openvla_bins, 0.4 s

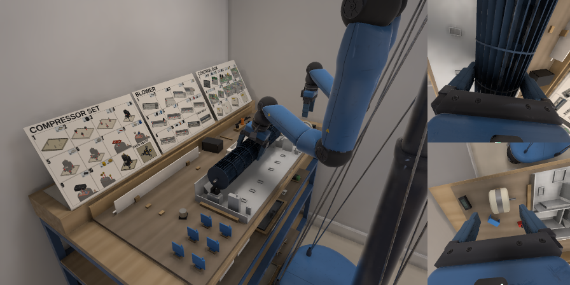R 501 -163 1413, 2 89 46, -56 39 -73, 86. L 150 35 1127, -24 77 60, -79 -51 34, 91. Base. Camera 666, -2 -89 -46

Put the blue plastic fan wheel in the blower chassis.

128 128 128 128 128 128 233 127 135 132 128 128 128 221 128 128 128
